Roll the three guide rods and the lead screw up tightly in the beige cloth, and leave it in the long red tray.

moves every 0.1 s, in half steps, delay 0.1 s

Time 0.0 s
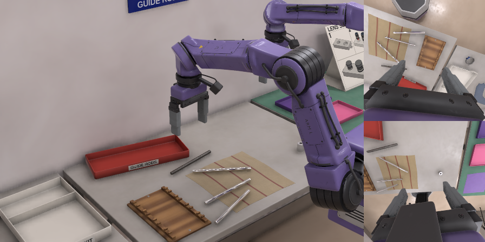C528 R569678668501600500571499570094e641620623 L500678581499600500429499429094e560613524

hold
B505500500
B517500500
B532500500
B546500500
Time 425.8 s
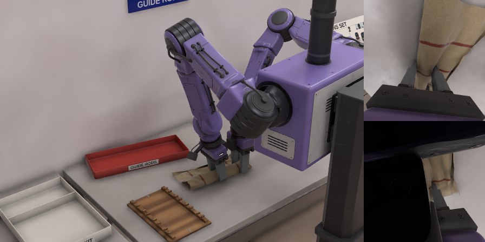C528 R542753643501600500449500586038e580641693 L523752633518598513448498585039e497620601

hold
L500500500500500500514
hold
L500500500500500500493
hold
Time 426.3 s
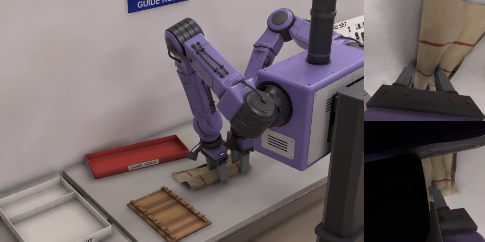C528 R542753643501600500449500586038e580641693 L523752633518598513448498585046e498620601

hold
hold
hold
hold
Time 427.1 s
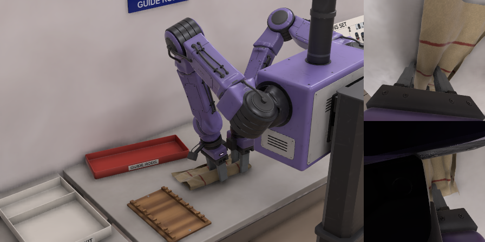C528 R542752643501600500449500586037e580640693 L523752633518598513448498585044e498620601

R496460499 L500500500
R494460498e512476502 L500500500500500500493
R497466497e513484506
R497474497 L500502500500500500493
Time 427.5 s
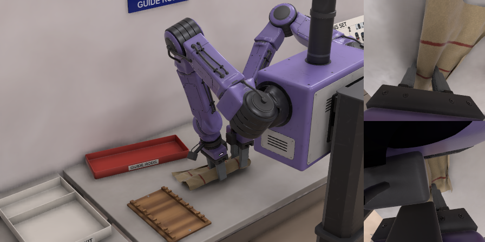C528 R542746643501600501449500586037e581637693 L523752633518598513448498585040e498620601

R497482497
hold
hold
L500510500
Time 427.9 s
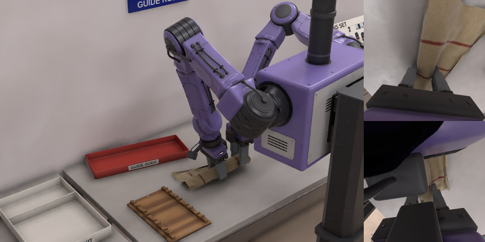C528 R541744643501600501449500586037e582636693 L523751633518598513448498585039e497619600

R498492499
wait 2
R498496499 L500506500
R500498500499500502514 L500502500
R501498498499500502509 L500500500
R501496498500500500517
R501494498
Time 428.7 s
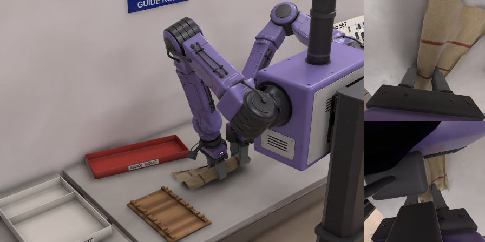C528 R541745643501600500449500586037e582636693 L523751633518598513448498585039e497619600

R501490498
R504486501 L502498501500500500504
R509484505 L502496501500500500493
R514476509 L502498501499500502500
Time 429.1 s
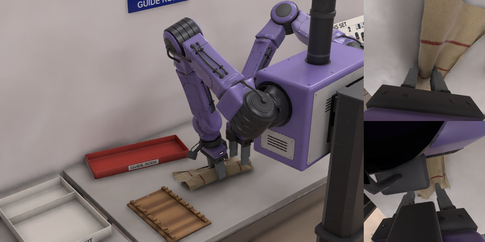C528 R542743643501600501449500586054e583634693 L523751633518598513448498585032e497619600

R520470514 L499498502497500503493
R527466515 L499496502498500506500
R534466516 L499496502495500509500
R542468515e544476519 L500496500494500510500
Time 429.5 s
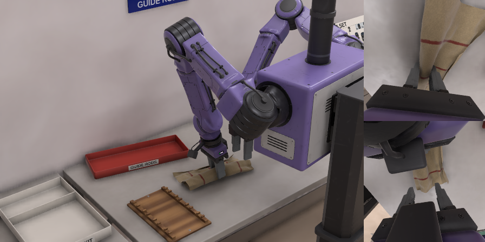C528 R545738645501600501449500586054e588629695 L523750633516598512448498585027e499618601

R548472514 L500496500494500510500
R552478515 L500494500494500510500
R555486515500500500500 L499494502494500510500
R554490514 L497494500494500510500
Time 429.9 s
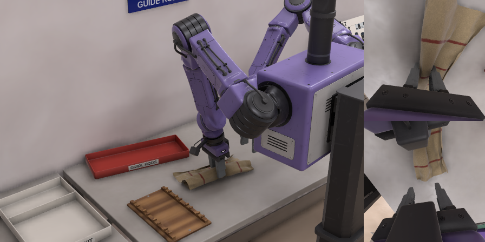C528 R553733647500600501449500586054e597625698 L523750633510599508448499585027e504617604

R548494512 L497496500495500509500
R539496509e532496511 L497496500496500507500
R529498506 L499496502496500507500
R519500503
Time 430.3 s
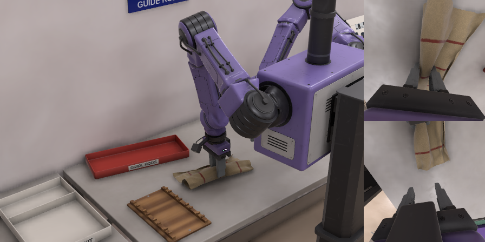C528 R560732649500600500449500586054e602624700 L523750633506600505448499585027e507616605

L500496500
hold
hold
L500494500501500498500
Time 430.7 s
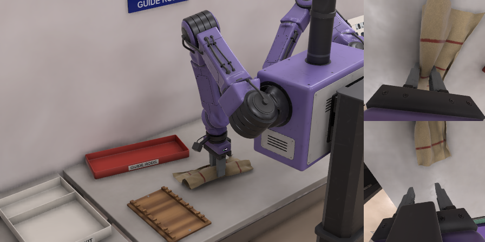C528 R563732650500600501449500586054e604624701 L523750633504600504448498585027e509616606

L500490500
L500486500503500497500
L500484500504500495500
L499482502502500494500
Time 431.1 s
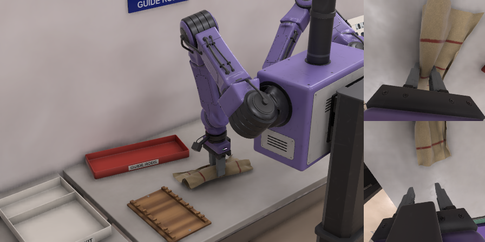C528 R563732650501600501449500586054e604624701 L522749633505600505448498585027e507615604

L499484502502500494500
L496482502
L496484502503500497500
L496488502
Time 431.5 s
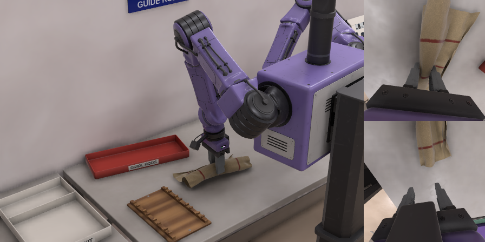C528 R563732650501600501449500586054e604624701 L522747634508599506448499585027e502615601

hold
hold
hold
hold
hold
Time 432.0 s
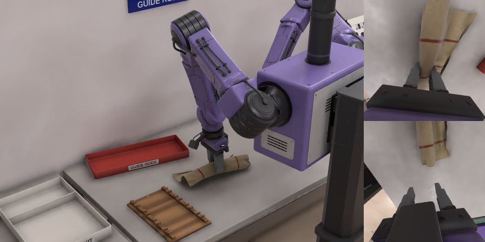C528 R563732650501600501449500586054e604624701 L521746634509599507448498585027e502615600

L499490502
L496484505
L491480508
L487478510
L480480512
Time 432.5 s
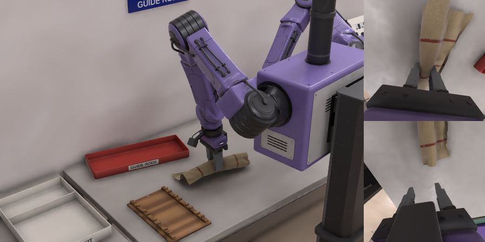C528 R563732650501600501449500586054e604624701 L520744635509599507448498585027e500614598

L474480509
L467484509
L461486506500502500500
L455488504500504500500
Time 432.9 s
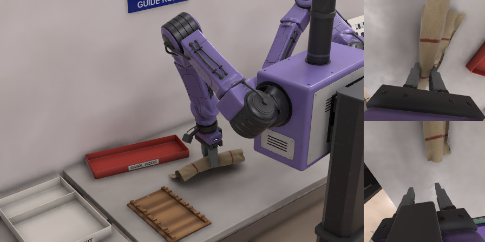C528 R563732650500600501449500586054e604624701 L515741637509599507448499585027e494615593

L451488503
L448488500501504498500
L446490499501504498500
L446492496501506498500
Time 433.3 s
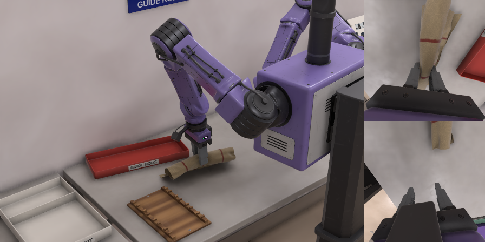C528 R563732650500600501449500586054e604624701 L507740637510599507450499587027e489616589

L443494496502506501500
L441494495502506501500
L439496495500506500500e465526460
L438496492500506500500
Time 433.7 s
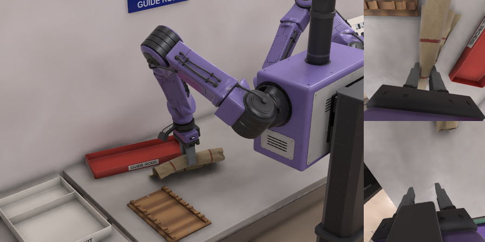C528 R563732650500600501449500586054e604624701 L496740637510599507454498589027e482620581

L438498492500506500500
L437496491
L437496494500506500500
L434496497501506498500
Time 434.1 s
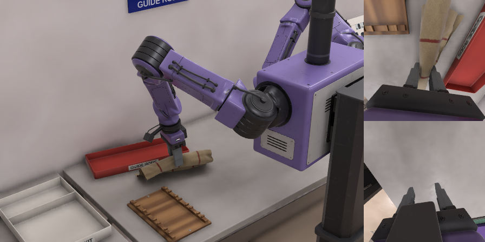C528 R563732650501600501449500586054e604624701 L485740635511599507456499590027e477625574

L438498500501506498500
L439498504
L443496509502504501500
L446494517
